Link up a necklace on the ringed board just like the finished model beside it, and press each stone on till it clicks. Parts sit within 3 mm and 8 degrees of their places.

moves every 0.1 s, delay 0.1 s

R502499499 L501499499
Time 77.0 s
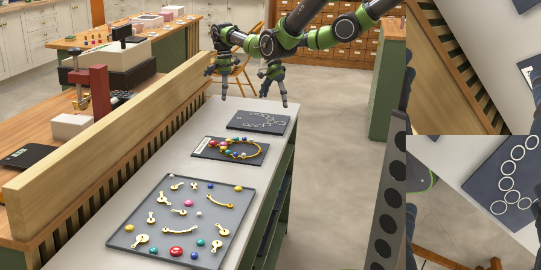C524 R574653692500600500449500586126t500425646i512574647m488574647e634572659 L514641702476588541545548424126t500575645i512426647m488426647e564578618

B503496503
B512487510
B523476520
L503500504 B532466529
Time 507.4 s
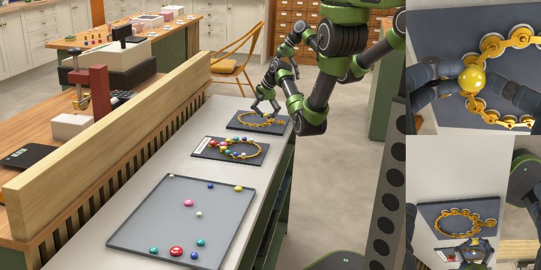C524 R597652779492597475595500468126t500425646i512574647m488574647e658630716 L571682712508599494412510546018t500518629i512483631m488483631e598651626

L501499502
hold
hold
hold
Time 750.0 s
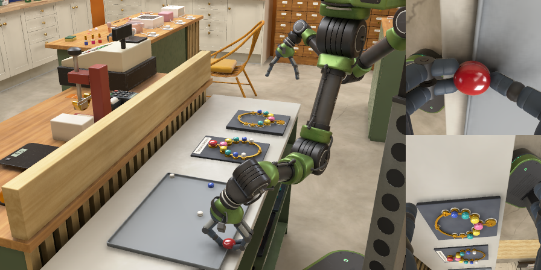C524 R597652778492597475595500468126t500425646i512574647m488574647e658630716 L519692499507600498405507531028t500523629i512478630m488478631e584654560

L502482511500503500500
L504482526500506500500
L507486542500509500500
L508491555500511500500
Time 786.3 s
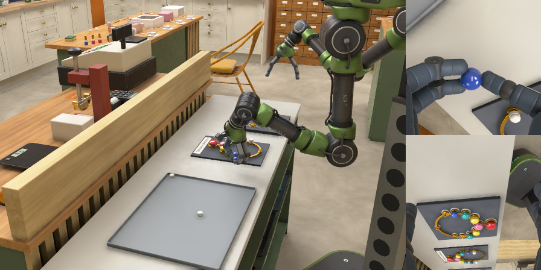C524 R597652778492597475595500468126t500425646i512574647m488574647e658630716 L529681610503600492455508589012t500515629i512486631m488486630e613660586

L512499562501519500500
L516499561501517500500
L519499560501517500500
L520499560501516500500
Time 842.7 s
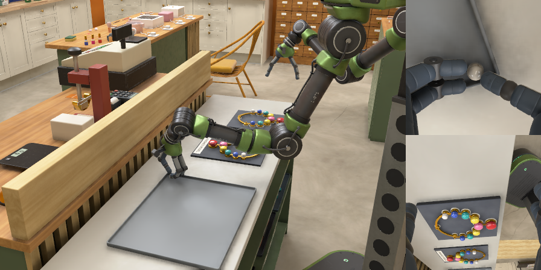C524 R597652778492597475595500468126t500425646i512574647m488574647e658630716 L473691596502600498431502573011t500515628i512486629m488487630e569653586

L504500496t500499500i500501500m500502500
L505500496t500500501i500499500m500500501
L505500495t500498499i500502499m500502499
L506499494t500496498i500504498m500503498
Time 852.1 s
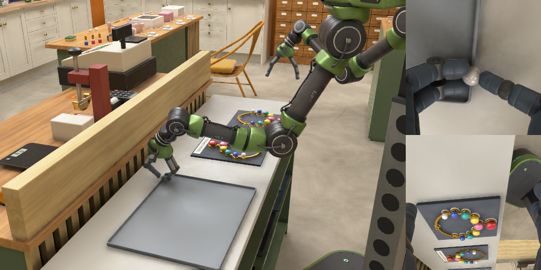C524 R597652778492597475595500468126t500425646i512574647m488574647e658630716 L465692592502600499406502533009t500514629i512487630m488488630e565651587

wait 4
Lt500498499
L501499499t500499500i500501500m500501499
Lt500501500i500499500m500499500
Lt500502500i500498500m500498500
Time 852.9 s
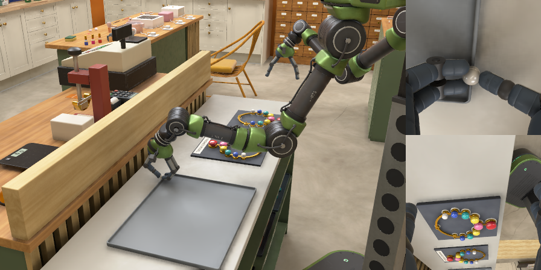C524 R597652778492597475595500468126t500425646i512574647m488574647e658630716 L465691591502600499406502533011t500515629i512487630m488487631e565651587

Lt500503500i500497500m500497500
Lt500502500m500498500
Lt500501500
Lm500499500
L501499500
L501500500500500499500
L501500500499500498500t500501500
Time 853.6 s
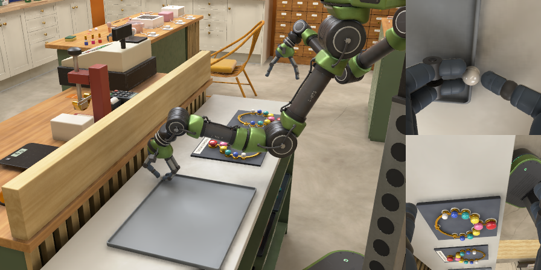C524 R597652778492597475595500468126t500425646i512574647m488574647e658630716 L465692591502600499406502533015t500516629i512484630m488484631e565651587

L500501500499500498500
L500501500499500497500
hold
L501500500499500498500
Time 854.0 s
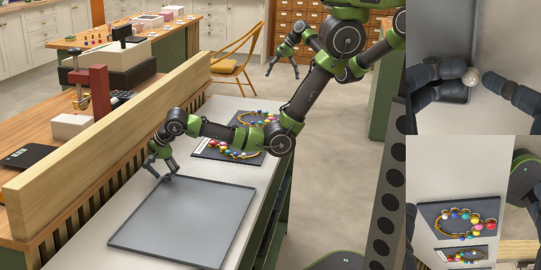C524 R597652778492597475595500468126t500425646i512574647m488574647e658630716 L464692591505600498406506533016t500517629i512484630m488484631e563650587

L501500499
L501500499500500499500
hold
hold
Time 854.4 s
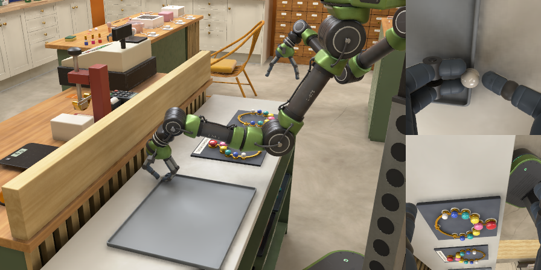C524 R597652778492597475595500468126t500425646i512574647m488574647e658630716 L464693591507600498406507533016t500517629i512484630m488484631e562650587

Lt500499500i500501500m500502500
Lt500495500i500505500m500505500
hold
Li500505500m500505500
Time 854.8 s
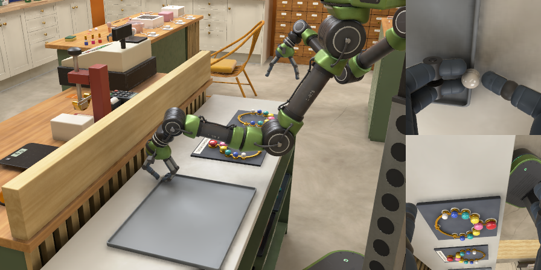C524 R597652778492597475595500468126t500425646i512574647m488574647e658630716 L464693591507600498406507533012t500515629i512486631m488486631e562650587

Lt500500499i500500499m500501499
L501499500t500498498i500501498m500502498
Lt500496497i500502498m500503498
hold
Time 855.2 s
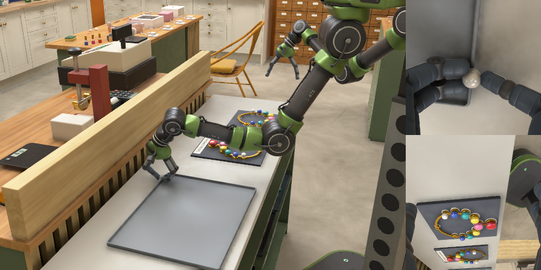C524 R597652778492597475595500468126t500425646i512574647m488574647e658630716 L464693591507600498406507533010t500515629i512487630m488488631e562650587

hold
hold
L501497499t500497499
L502494500
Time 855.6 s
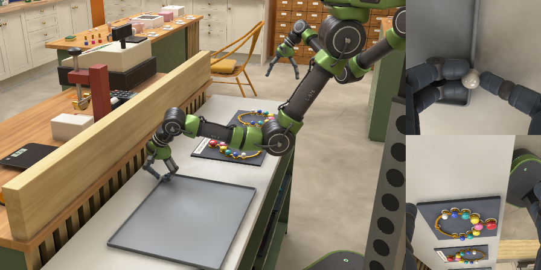C524 R597652778492597475595500468126t500425646i512574647m488574647e658630716 L464693591507600498406507533009t500514628i512487630m488488631e562650587

L504486503500502500500
L507480508500504500500
L514478519500510500500
L521482529500515500500
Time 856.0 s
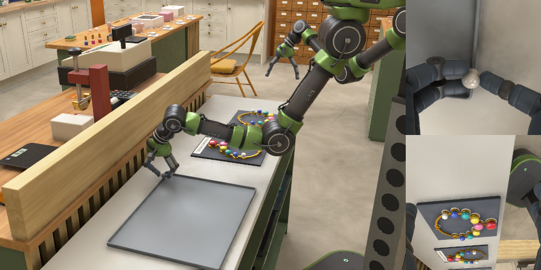C524 R597652778492597475595500468126t500425646i512574647m488574647e658630716 L465688593507600498407507536009t500514629i512487630m488488631e563650587

L527487537500519500500
L529490540500521500500
L531491541500522500500
L531491541500522500500
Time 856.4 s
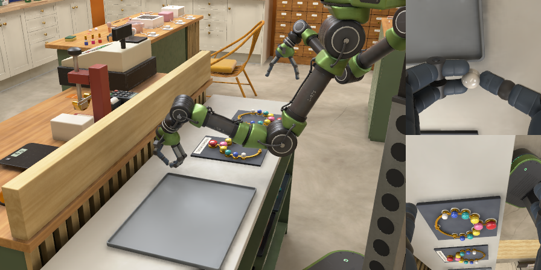C524 R597652778492597475595500468126t500425646i512574647m488574647e658630716 L474684605506600496417507556009t500514629i512487630m488488631e569652591

L533492542500522499500
L533493544500522499500
L533494545500522499500
L533494546501522500500
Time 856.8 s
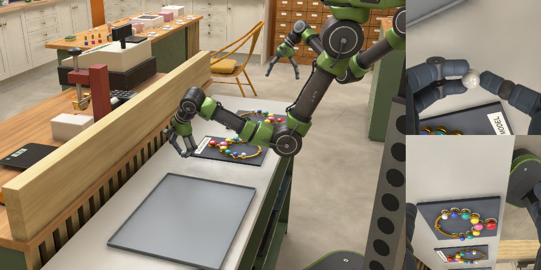C524 R597652778492597475595500468126t500425646i512574647m488574647e658630716 L485681620505600494435508576009t500514629i512487630m488488631e574654594

L534497547501522500500
L535498548501522500500
L535499549500522500500
L535500549500522499500
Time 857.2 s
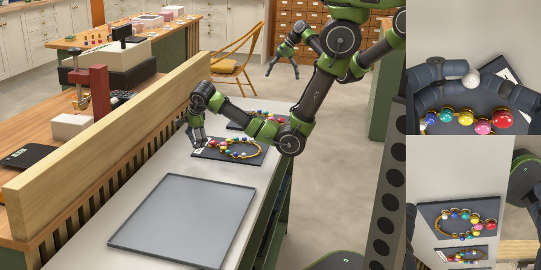C524 R597652778492597475595500468126t500425646i512574647m488574647e658630716 L496680637502600493457508590009t500514629i512487630m488488631e578655598

L535500549500522499500
L535500548501522499500
L535500548501522500500
L536500547501522500500
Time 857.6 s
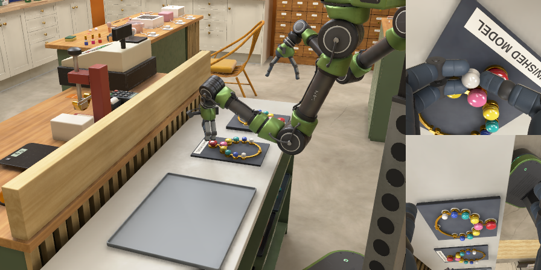C524 R597652779492597475595500468126t500425646i512574647m488574647e658630716 L508681654501600492483508598009t500514629i512487630m488488631e581656602

L536499548501522500500
L536498548501522499500
L536498548500522499500
L535499548500522500500
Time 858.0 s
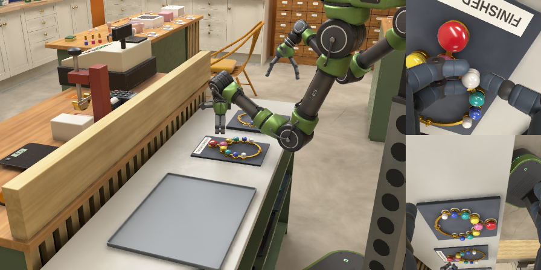C524 R597652779492597475595500468126t500425646i512574647m488574647e658630716 L522681673499600492512508599009t500514629i512487630m488488631e582655608

L535499549501522500500
L535499549501522500500
L535499549501522499500
L535501548500522500500
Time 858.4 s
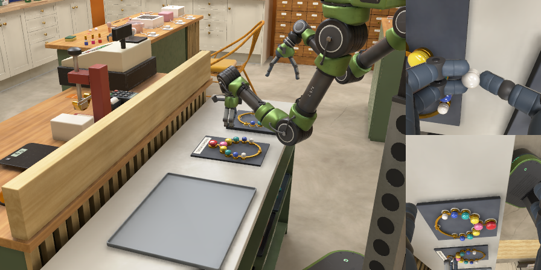C524 R597652779492597475595500468126t500425646i512574647m488574647e658630716 L532681689496600493535508593009t500514629i512487630m488488631e582652616

L534502547500521500500
L532502543500520500500
L527501536501517499500
L522500528501514499500
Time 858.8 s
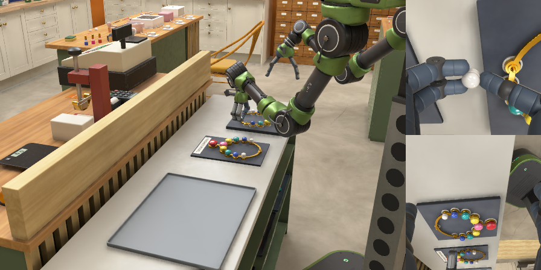C524 R597652779492597475595500468126t500425646i512574647m488574647e658630716 L544681705495600493557509581009t500514629i512487630m488488631e582648625

L514500518501509500500
L509499509501505500500
L504499503
hold
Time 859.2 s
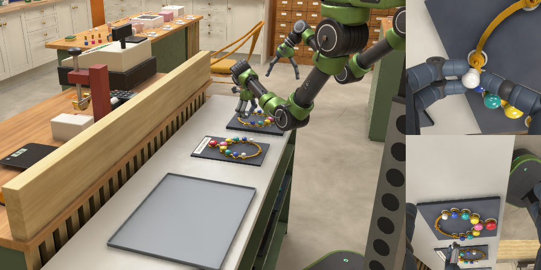C524 R597652779492597475595500468126t500425646i512574647m488574647e658630716 L549682711494600494566508575009t500514629i512487630m488488630e582647629

hold
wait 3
L499499498
hold
hold
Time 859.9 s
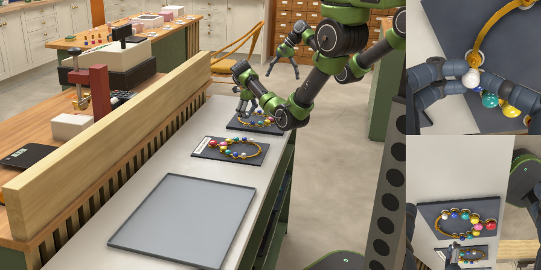C524 R597652779492597475595500468126t500425646i512574647m488574647e658630716 L549682711495600495566508575009t500514629i512487630m488488630e582647629

hold
L500501499
L501503499
L501506499
L502508499
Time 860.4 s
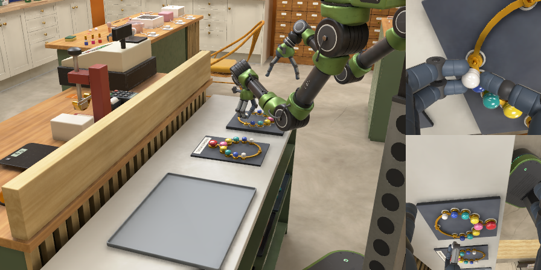C524 R597652779492597475595500468126t500425646i512574647m488574647e658630716 L548682711495600495566508575009t500514629i512487630m488488631e582647628

L501509499
L501510499
L501508499
L501506499
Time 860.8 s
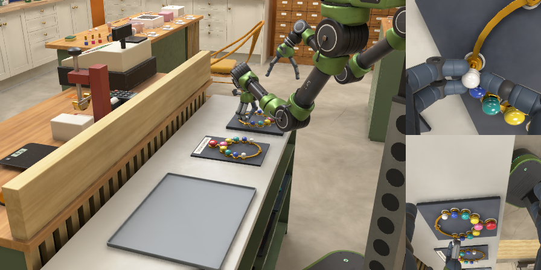C524 R597652779492597475595500468126t500425646i512574647m488574647e658630716 L549686711495600494566508575009t500514629i512487630m488488630e582648628

L501504499
hold
hold
hold
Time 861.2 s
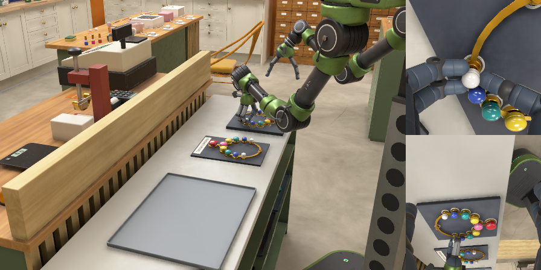C524 R597652779492597475595500468126t500425646i512574647m488574647e658630716 L549687711495600495566508575009t500514629i512487630m488488630e583648627

Li500502500m500503498
L500500499
L499500499t500496498i500503499
L499501499t500497498i500503499
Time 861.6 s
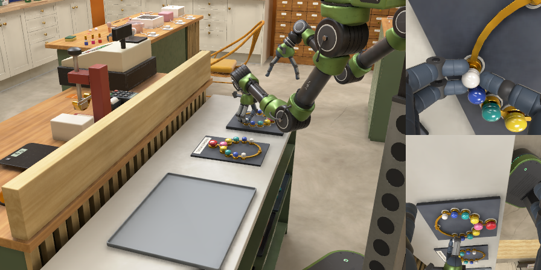C524 R597652779492597475595500468126t500425646i512574647m488574647e658630716 L549688711495600495566508575008t500514629i512487631m488488630e583648627

L499502499t500498499i500502499
L500502499
L500502499m500502499
L500501499
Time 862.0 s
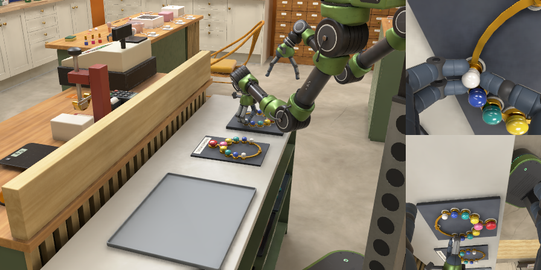C524 R597652779492597475595500468126t500425646i512574647m488574647e658630716 L549688711495600495566508575009t500514629i512487631m488488630e582648627

L500501498
L500501498
hold
L501501499
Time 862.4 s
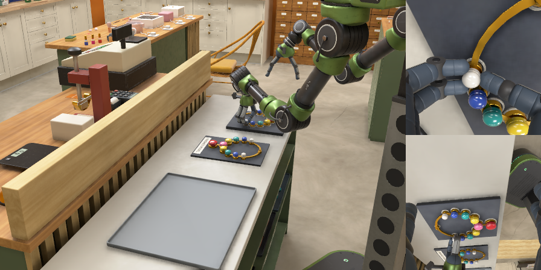C524 R597652779492597475595500468126t500425646i512574647m488574647e658630716 L548689711495600495566508575009t500514629i512487630m488488630e582648627

L501501499
L501501499
L500501499
hold
L500501499
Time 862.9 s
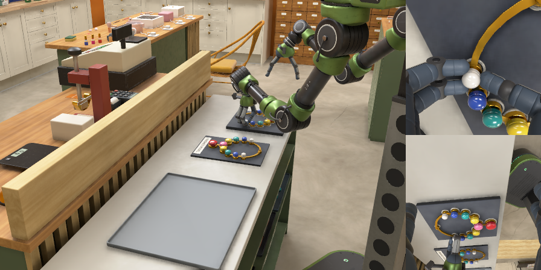C524 R597652779492597475595500468126t500425646i512574647m488574647e658630716 L549689711495600495566508575009t500514629i512488630m488488630e583648627

L500502498t500497498i500502499
L500499499t500496498i500503499
Lm500503499
hold
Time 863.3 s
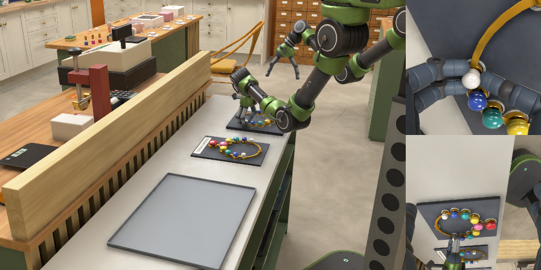C524 R597652779492597475595500468126t500425646i512574647m488574647e658630716 L549689711495600495566508575008t500514628i512488630m488489630e582648627

hold
hold
hold
Lt500497499m500502500
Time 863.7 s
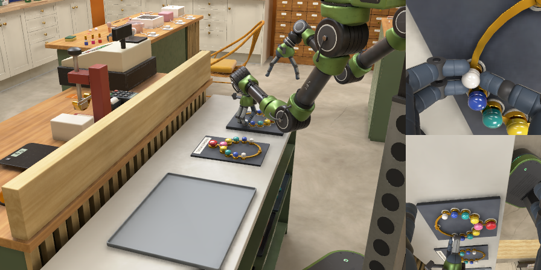C524 R597652779492597475595500468126t500425646i512574647m488574647e658630716 L549689711495600495566508575008t500513628i512488630m488489630e582648627

hold
hold
Lt500499500i500501500m500501500
L501500499t500501500i500499500m500499500
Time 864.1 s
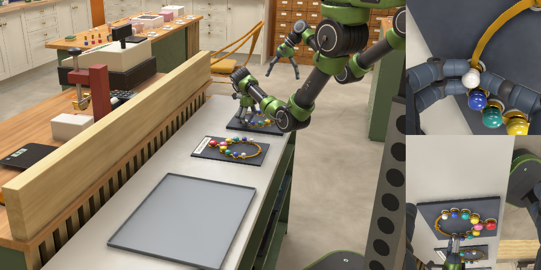C524 R597652779492597475595500468126t500425646i512574647m488574647e658630716 L549689711495600495566508575008t500514629i512488630m488489630e582648627

Lt500502500i500498500m500498500
Lt500503499i500496499m500496499
Li500497500
Lt500502500
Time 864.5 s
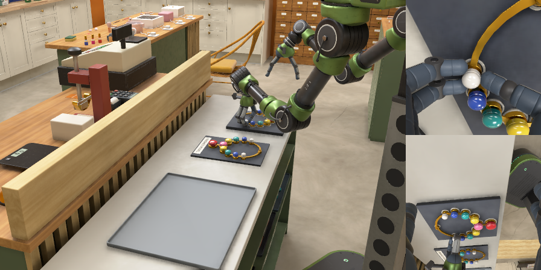C524 R597652779492597475595500468126t500425646i512574647m488574647e658630716 L549689711495600495566508575014t500516628i512485630m488486630e583648627

Li500498500m500498500
Lt500501501m500498501
L500497499t500501501i500499500
L500496499
L500492499
L499490499501500499500
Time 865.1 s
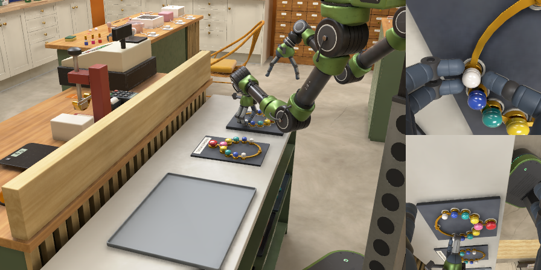C524 R597652779492597475595500468126t500425646i512574647m488574647e658630716 L549688711495600495566508575017t500518629i512483630m488483630e583648627

L499488499502500498500
L499489499503500497500
L500491498
L499494498502500498500
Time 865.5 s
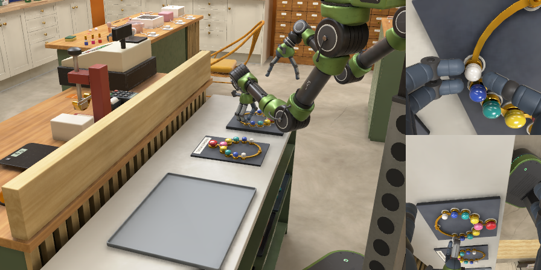C524 R597652779492597475595500468126t500425646i512574647m488574647e658630716 L548685712497600497566504575018t500518629i512483630m488483630e582648627

hold
hold
hold
Lt500496500i500504500m500504500
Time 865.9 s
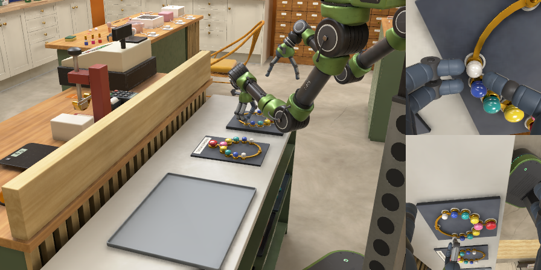C524 R597652779492597475595500468126t500425646i512574647m488574647e658630716 L548684711498600498566503575017t500518629i512483630m488483630e581648627

Lt500495500m500505500
Li500504500
Lt500495500i500504500m500505500
Lt500495500i500504500m500505500
Lt500495500i500504500m500505500
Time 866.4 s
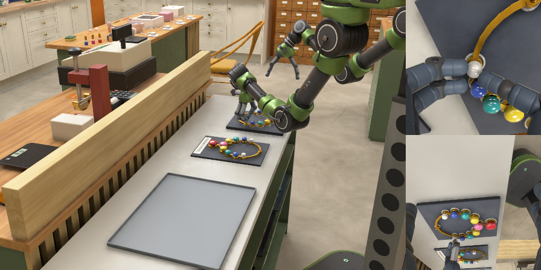C524 R597652779492597475595500468126t500425646i512574647m488574647e658630716 L548684711498600498566503575007t500512629i512488630m488489631e581648627

Lt500495500i500504500m500505500
Lt500496500i500504500m500505500
Lt500497500i500504500
Lt500499500i500502500m500501500
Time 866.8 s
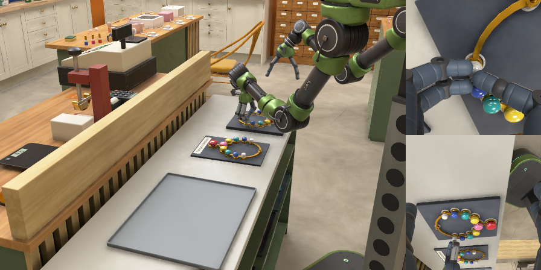C524 R597652779492597475595500468126t500425646i512574647m488574647e658630716 L548684711498600498566503575000t500507629i512492630m488494631e581648627

Lt500498499m500502499
Lt500495497i500502499m500504498
Lt500493496i500504498m500505497
Lt500494496m500505497
Lt500495497
Lt500497498m500504498
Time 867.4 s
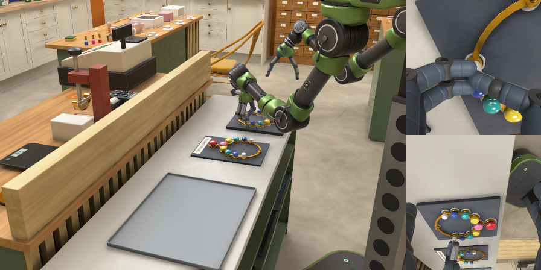C524 R597652779492597475595500468126t500425646i512574647m488574647e658630716 L548684711498600498566503575000t500503628i512495630m488496630e581648627

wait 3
L501500499
L501500500
L502501500
L501501500
L501502499
hold
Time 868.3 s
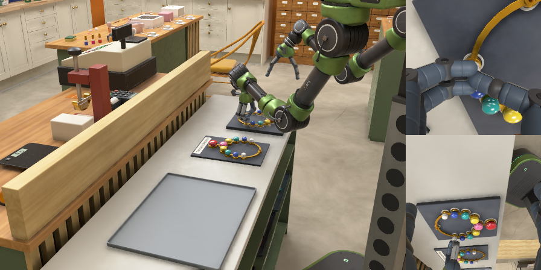C524 R597652779492597475595500468126t500425646i512574647m488574647e658630716 L548685712498600498566503575000t500503628i512495630m488496630e582648627

L500502498
L500503498t500497498
hold
L500503499
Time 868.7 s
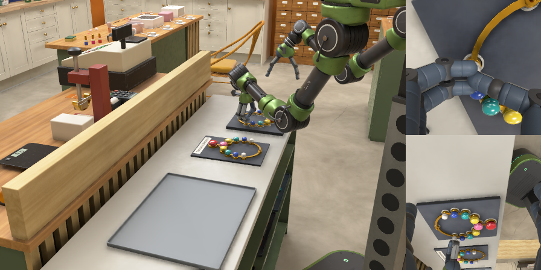C524 R597652779492597475595500468126t500425646i512574647m488574647e658630716 L548685712498600498566503575000t500503627i512495629m488496630e582648627

L500504499t500496498
Li500503499m500505498
L500504498
L500504498
L500504498500500500500m500504498
hold
L500504498
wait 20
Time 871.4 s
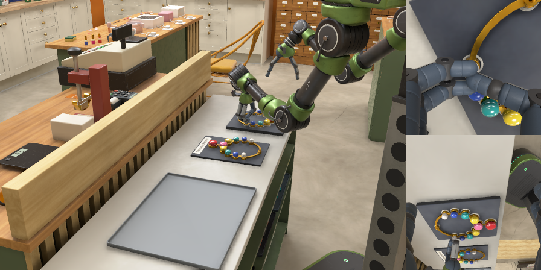C524 R597652779492597475595500468126t500425646i512574647m488574647e658630716 L549686712498600498566503575000t500502626i512495629m488497630e582648627

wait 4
L500503498
L500500498
L500493498
L500484498
L498471499500499500500t500501500i500499499m500500499
L495460500500498500500t500504501i500498500m500498500
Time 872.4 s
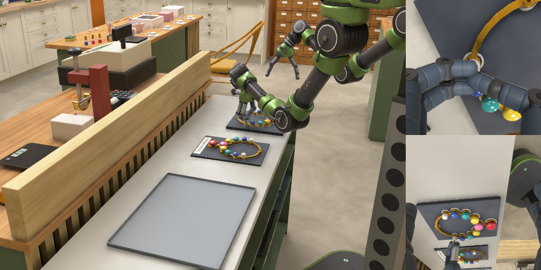C524 R597652779492597475595500468126t500425646i512574647m488574647e658630716 L548681712498600498566503575000t500503627i512495630m488497630e581647628

L490455501500495500500t500515502i500488501m500487501
L486454502500493500500t500507502i500496501m500495501
L483455503500491500500t500512502i500490501m500488501
L482455504500490500500t500504500i500497500m500496500
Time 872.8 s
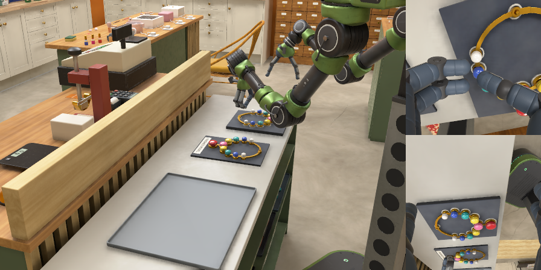C524 R597652779492597475595500468126t500425646i512574647m488574647e658630716 L543664713498600498559502581010t500514630i512487631m488487631e577644632

L482456504500490500500t500511500i500489500m500488500
L483459504500491500500t500503500i500497500m500497500
L485465503500492500500t500510500i500490500m500490500
L488473502500494500500t500515503i500485503m500485503
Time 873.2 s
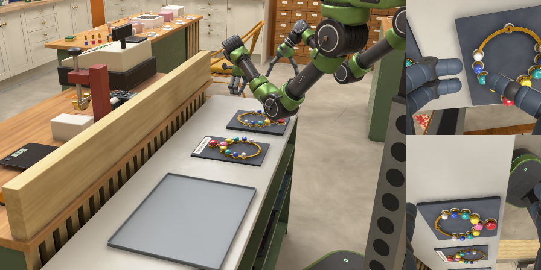C524 R597652779492597475595500468126t500425646i512574647m488574647e658630716 L538652714499600498551502586023t500521630i512481631m488480631e572638637

L492482501500496500500t500523514i500477514m500477514
L496490500t500527515i500477514m500477514
L499495499500499500500t500526512i500472512m500472511
Lt500525505i500476505m500476505
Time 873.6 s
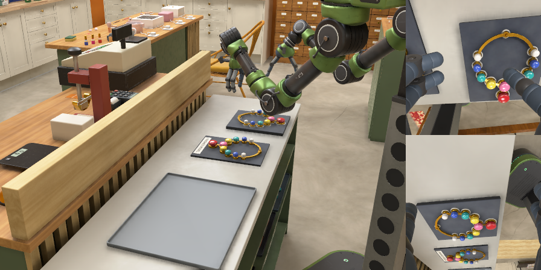C524 R597652779492597475595500468126t500425646i512574647m488574647e658630716 L536647715499600498548502588079t500550644i512453645m488453645e570636639

Lt500523502i500477502m500477502
Lt500515501i500485501m500485501
L500500499t500510499i500488499m500489499
hold
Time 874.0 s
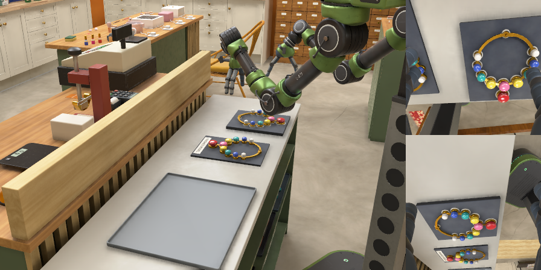C524 R597652779492597475595500468126t500425646i512574647m488574647e658630716 L536647715499600498548502588126t500572646i512429647m488429647e570636639

hold
Li500499500
Lt500501500m500499500
hold
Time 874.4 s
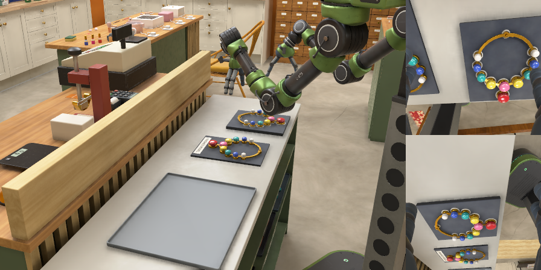C524 R597652779492597475595500468126t500425646i512574647m488574647e658630716 L536647715499600498548502588126t500575645i512426646m488426646e570636639

hold
hold
hold
hold
